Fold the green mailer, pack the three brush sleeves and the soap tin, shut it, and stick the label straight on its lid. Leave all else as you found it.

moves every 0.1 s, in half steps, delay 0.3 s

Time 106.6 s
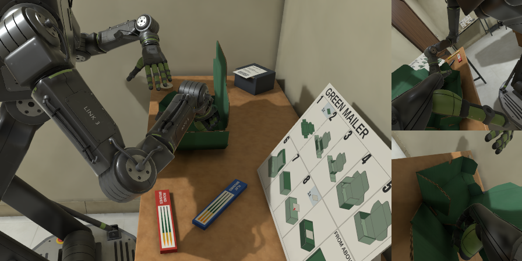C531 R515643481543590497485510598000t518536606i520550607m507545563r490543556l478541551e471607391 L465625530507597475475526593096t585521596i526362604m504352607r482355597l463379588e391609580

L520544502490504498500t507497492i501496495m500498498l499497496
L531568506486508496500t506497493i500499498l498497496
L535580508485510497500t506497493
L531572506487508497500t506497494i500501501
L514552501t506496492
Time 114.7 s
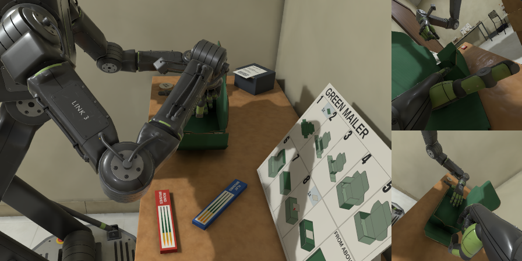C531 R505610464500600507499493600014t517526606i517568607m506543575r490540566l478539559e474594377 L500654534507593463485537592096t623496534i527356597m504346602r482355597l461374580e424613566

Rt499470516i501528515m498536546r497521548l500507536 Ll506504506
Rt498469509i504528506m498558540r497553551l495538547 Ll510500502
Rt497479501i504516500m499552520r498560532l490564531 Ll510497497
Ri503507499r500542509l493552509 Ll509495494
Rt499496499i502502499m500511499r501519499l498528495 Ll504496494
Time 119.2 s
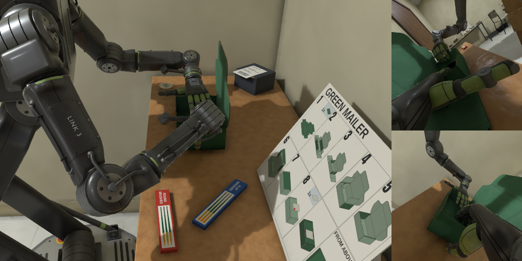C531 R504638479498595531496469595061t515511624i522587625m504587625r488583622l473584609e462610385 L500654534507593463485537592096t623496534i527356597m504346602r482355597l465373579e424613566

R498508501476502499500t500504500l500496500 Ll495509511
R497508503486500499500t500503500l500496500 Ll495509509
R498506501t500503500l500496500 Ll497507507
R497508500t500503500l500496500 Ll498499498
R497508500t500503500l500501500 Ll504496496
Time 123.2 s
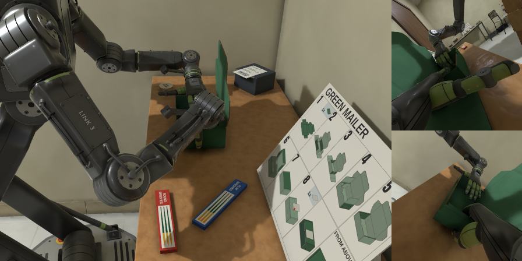C531 R505646478500600506495494600019t516543621i521577625m504578625r488578621l473579609e468609390 L500654533507593463485537592096t623496534i527356597m504346602r482355597l460373580e424613566

Rt503522490i499485497m501494499r500495499l500498500 Ll506502503
Ll510499500
Rm500494499l500498500 Ll510494494
Ri500486497 Ll508492491
Rt503523489 Ll502493491
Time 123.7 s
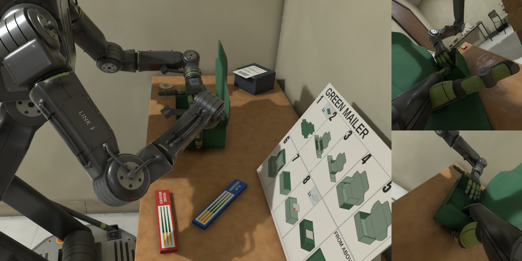C531 R505646479500600506495494600017t516544621i521575625m504577624r488577621l473579609e468609390 L500654533507593463485537592096t623496534i527356597m504346602r482355597l456381589e424613566

Ll495496494
Rr501496500 Ll491500498
Rt502522489 Ll492503504
Ll494508509
Rr500495499 Ll496510511
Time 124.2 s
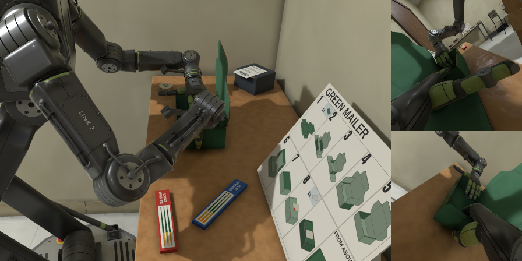C531 R505646479500600506495494600015t516544621i521574625m504576624r487575621l473577609e468609390 L500654533507593463485537592096t623496534i527356597m504346602r482355597l466372579e424613566

Rt502521489 Ll499510510
Ll503506507
Ll507500501
Ll508492493
Ll509492492
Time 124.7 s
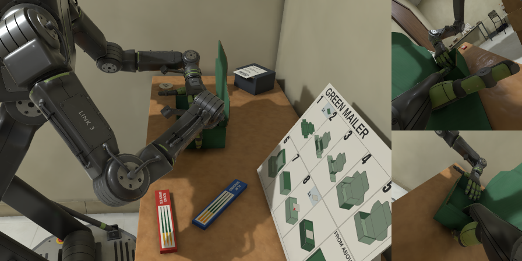C531 R505646479500600506495494600015t516545621i521574625m504575624r488575621l473577609e468609390 L500654533507593463485537592096t623496534i527356597m504346602r482355597l456382590e424613566

Ll505493492
Rt502521490 Ll499496495
Ll491498496
Ll491498496
Rt502523489i500485496m500493498r500495499l500498500 Ll491499496
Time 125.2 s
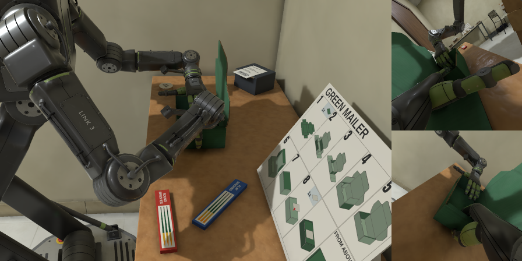C531 R505646479500600506495494600015t516545621i521574625m504575624r488575621l473577609e468609390 L500654533507593463485537592096t623496534i527356597m504346602r482355597l467377585e424613566

Ll491499496
Rl500498500 Ll493499496
Rr501495499l500498500 Ll499497496
Rm500494499 Ll506496495
Ll509496495
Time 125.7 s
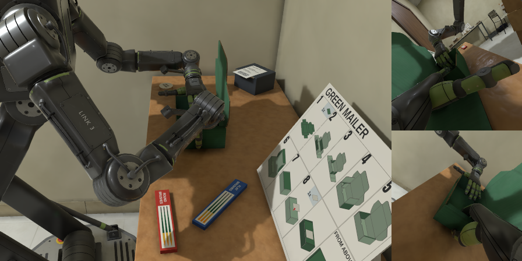C531 R505646479500600506495494600014t516545622i521573625m504574624r488574621l473575609e468609390 L500654533507593463485537592096t623496534i527356597m504346602r482355597l455374581e424613566

Rr500495499l500501500 Ll511500502
Ll512506509
hold
Rl500499500 Ll501508510
R498496510 Ll495509510
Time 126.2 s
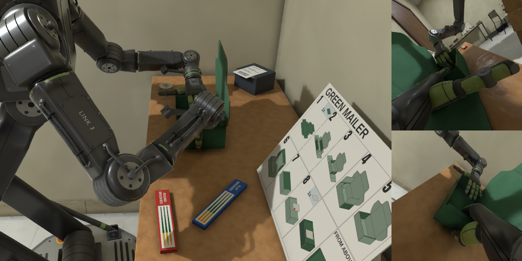C531 R505646479500600506495494600013t516545622i521573625m504574625r488574621l473574609e468609390 L500654533507593463485537592096t623496534i527356597m504346602r482355597l461370576e424613566

R496496514
R497494515t503523488i499485496m500494498r500495499l500498500 Ll494504503
R499494511t503523489m500493498 Ll492498496
Ll492497496
Rm500494498r501495499l499500500 Ll493494493
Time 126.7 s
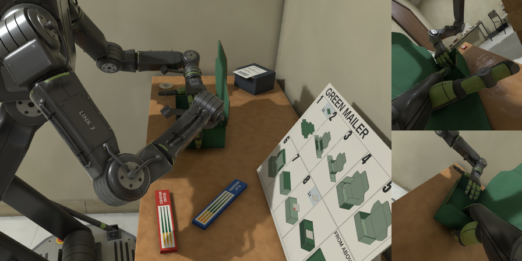C531 R505646479500600506495494600012t516546622i521572625m504574625r488574621l473574609e468609391 L500654533507593463485537592096t623496534i527356597m504346602r482355597l464383592e424613566

Ll498492490
Ll505494493
Ll509495495
Ll509495494
Ll508496494
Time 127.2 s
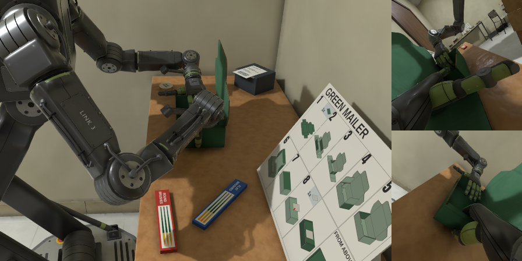C531 R505646480500600506495494600012t516545622i521572624m504573624r488573621l472573609e468609392 L500654533507593463486537592096t623496534i527356597m504346602r482355597l454378586e424613566

Ll504497495
Ll498501500
Ll494507509
Ll494509511
Ll494507509
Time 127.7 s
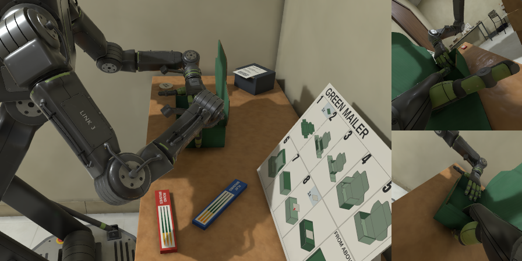C531 R505646480500600506495494600012t516545622i521572624m504573624r488573621l472573609e468609392 L500654534507593463485537592096t623496534i527356597m504346602r482355597l466371577e424613566

Ll495507507
Ll496505505
Ll500502502
Ll504496497
Ll507492492
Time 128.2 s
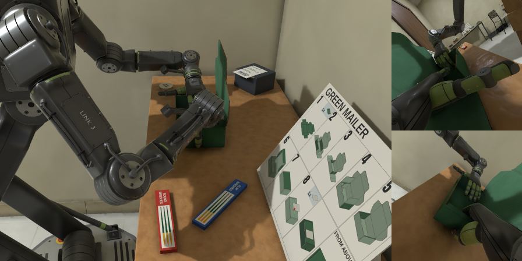C531 R505646480500600506495494600012t516545622i521572624m504573624r488573621l472573609e468609392 L500654533507593463486537592096t623496534i527356597m504346602r482355597l457380588e424613566

Ll508490489
Ll508494492
Ll504497495
Ll498501501
Ll494506507
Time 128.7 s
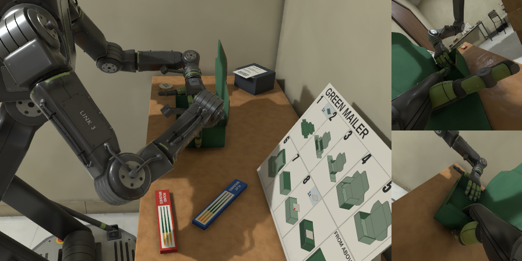C531 R505646480500600506495494600012t516546622i521572624m504573624r488573621l472573609e468609392 L500654533507593463486537592096t623496534i527356597m504346602r482355597l463375582e424613566

Ll494509510
Rr500495498 Ll495509510
L496506501l494506506
L496502501l496504505
L496500501l499500501
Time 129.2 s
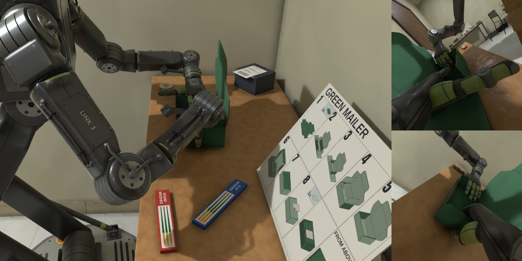C531 R505646480500600506495494600012t516546622i521572624m504573624r488573621l472573609e468609392 L500654533507593463485537592096t623496534i527356597m504346602r482355597l461377585e424613566

Rt502522489i500484496m500493498l501497500 L497498500l503494495
Ll508495495
Rr500495499 L496498498l510495494
Ll509495494
Rl500499500 Ll504495495
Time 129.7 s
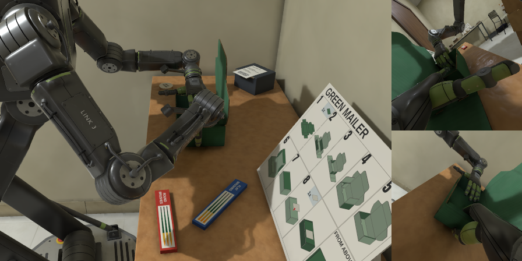C531 R505646481500600507495493600010t516547622i521572624m504573624r488573621l472573609e468609392 L500653534507593463485537592096t623496534i527356597m504346602r482355597l457381590e424613566

Ll496497496
Ll491498496
Ll491498496
Ll491500497
Ll493503502
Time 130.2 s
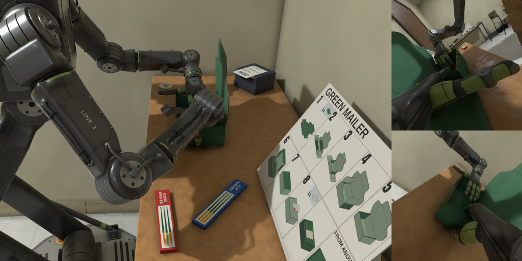C531 R505646481500600507495493600009t516548622i521571625m504572624r488572621l472573609e468609392 L500653534506593463485537592096t623496534i527356597m504346602r482355597l467375583e424613566

Ll497506507
Ll503505507
R499496498t502520490l500498500 Ll509503506
Ll512502504
Ll511499501
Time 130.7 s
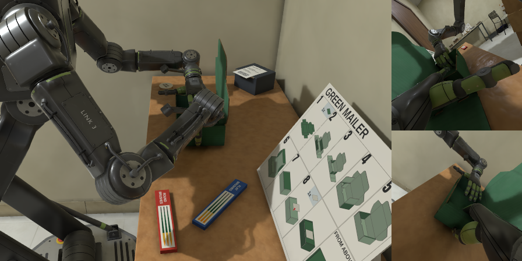C531 R505646481500600507495493600009t516548622i521571625m504572624r488573621l472573609e468609392 L500653534506593463485537592096t623496534i527356597m504346602r482355597l454377583e423613566

Ll508497497
Ll500496495
R499500498t501515494i499487497r500496499 Ll492497496
R499502498t501512495i499489498m500495499 Ll491497496
Rt500510496i499491498m500496499r500497499 Ll491498496
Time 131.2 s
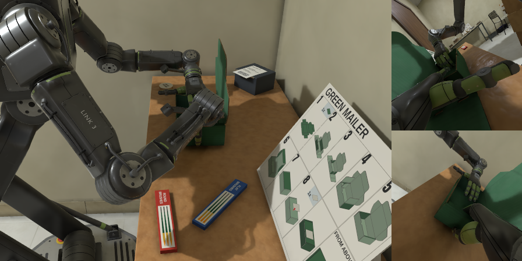C531 R505646481500600507495493600009t516548622i521571625m504572624r488572621l472573609e468609392 L500653534506593463485537592096t623496534i527356597m504346602r482355597l469379588e423613566

Ri500492498m501497499 Ll491499496
Rt501509496l500499500 Ll492499496
Ri500493498r500498500 Ll497500498
Rt500508496m500497499 Ll505502503
Rt500510496i500492498m500496499 L489486506l512504507
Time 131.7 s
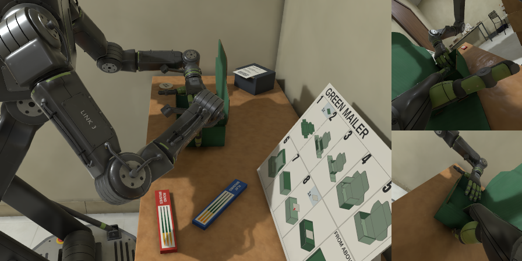C531 R505646481500600507495493600010t516547622i520571625m504572625r488572620l472572609e468609392 L500653534506593463485537592096t623496534i527356597m504346602r482355597l457376583e423613566

L479470515l512502505
L473444517l507502503
R497498500t500510497r500498499l500499500 L470422511l500499500
Rm500497499 L474410493501488502500l497499499
L482410471504470505500l497499498
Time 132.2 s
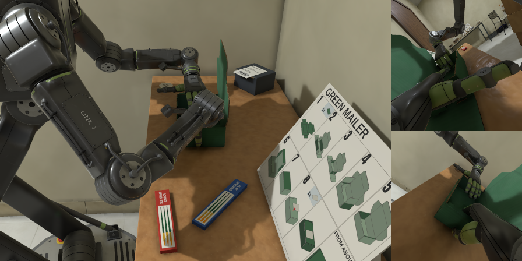C531 R505646481500600507495493600010t516546622i521571625m505572625r488572621l472572609e468609391 L498651535506593463485537592096t623496534i527357597m504346602r482355597l463378586e421613568

L489416455507454505500l498499498
L493426444508444504500l498497496
L494432438508440504500e474516487
L492432437507440505500l499496495e497518477
L495438443505444503500e516516472
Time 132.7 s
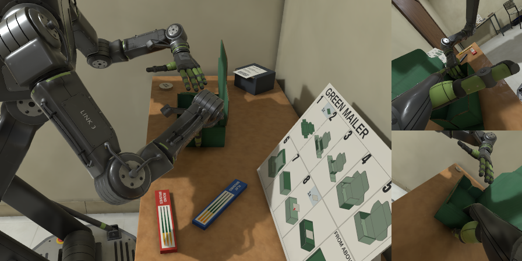C531 R505646481500600507496493600010t516546623i521571625m504572625r488572620l472571609e468609391 L492628532511594469465533588096t623496534i527357597m504346602r483355597l463379588e411612574

L497450456504454502500l500499498e529514469
L499468473501472502500
L498486488l500502502
L499496498
R498498501 L498498501500500500500l500501502
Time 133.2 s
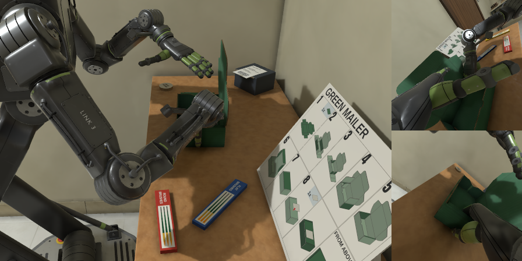C531 R505646481500600507495493600010t516547623i521571625m504572625r488572620l472571609e468609392 L492612517521597484425526560096t623496534i527357597m504346602r483355597l461375582e411617568

hold
hold
Lt501494503l500500499
Rt501511495r500499500l500499500 Lt498469515
Lt482438529
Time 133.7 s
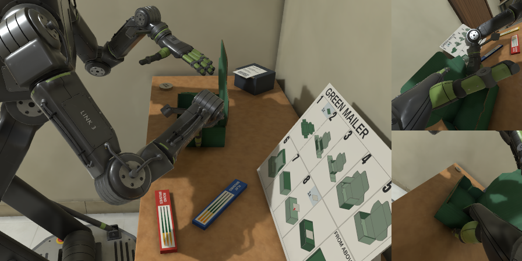C531 R505646481500600507495493600010t516547623i521571625m504572625r488572620l472571609e468609392 L492611516521597485422526557096t623496534i527357597m504346602r483355597l461376584e413617567

Lt453420534l499499499
Lt435429526
Ll498499498
Ll499498497
Lt490497503i498506507m500503503
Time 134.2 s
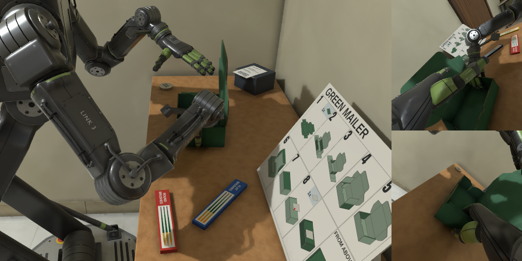C531 R505646481500600507495493600010t516547623i521571625m504572625r488572620l472571609e468609392 L492611516521597485422526557072t609439561i527357597m504346602r483355597l462378586e413617567

Lt498510508i492530524m499526518r500514512l500501501
Lt495524513i489562531m499579519r503560523l503528517
Lt484537511i493581520m501601482r506596496l511568511
Lt472544501i498564506m503578453r507584460l516579478
Lt473536494i501532497r504545452l512553458
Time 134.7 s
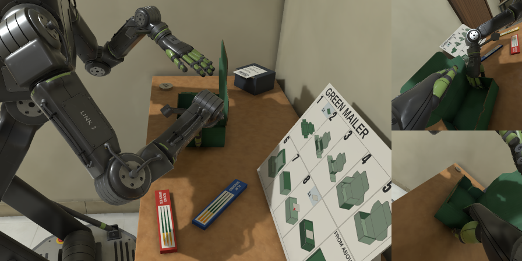C531 R505646481500600507495493600010t516547623i521571625m504572625r488572620l472571609e468609392 L492611516521597485422526557024t557399577i524365606m504353608r483358600l460378586e413617567

Lt482523494l507516466
Rt500510496l501498500 Lt490510496i500502500l503501488
L497498497t496504498i500504499r500500494l501500495
L498506478500490500500t498502499
L499514452500478497500r500499496
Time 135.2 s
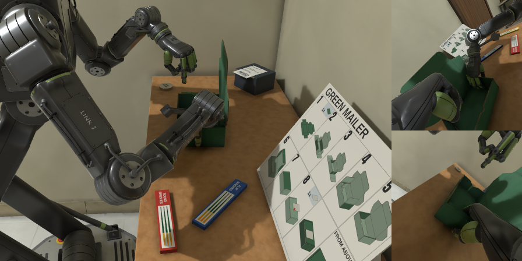C531 R505646481500600507495493600010t516547623i521571625m504572625r488572620l472571609e468609392 L492611516521597485422526557000t526451582i517448626m506457576r490460573l476461565e413617567

L498522422499466496500t499501500
L497528402499456496500
L498530396499450496500e496536387
L499532398498452494500e508520411
L498540424501464494500e511506463
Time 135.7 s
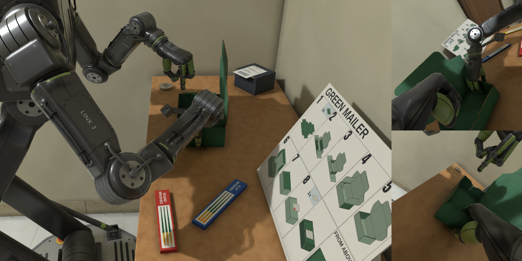C531 R505646481500600507495493600010t516547623i521571625m504572624r488572620l473570609e468609392 L492614506524596488414527544000t521456580i517452625m506457575r490460566l477461560e413622557

L497552461500480497500e501500504
L498548488e487500516
L497534500e483502511
L497522503e488502507
L498518501e489502506
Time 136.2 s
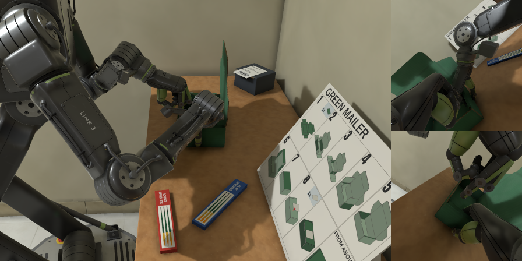C531 R505646480500600507495493600009t516547623i521571625m504572624r488572620l473570609e468609392 L492625484530595497405530511000t521456580i517452625m506457575r490460566l477461560e413627540

L497520500500500500500e491502505
Rr500500501 L498528501e488500504
Rr500500501 L498534501e488502504
Rt501510496m500498500 L498538501e488502504
Rr500499500 L497540503
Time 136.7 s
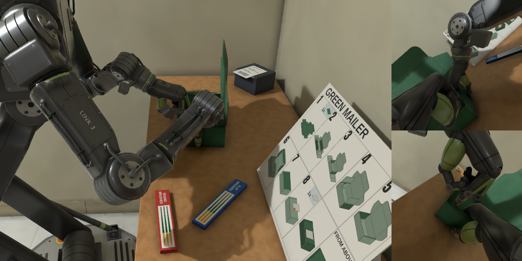C531 R505646480500600507496493600008t516548623i521570625m504571624r488571620l473570609e468609392 L492630484532595496406532510000t521456580i517453624m506457575r490460566l477461560e411627542

Rr500498500
Li500499500
hold
Rr500498500 Li500498501
hold
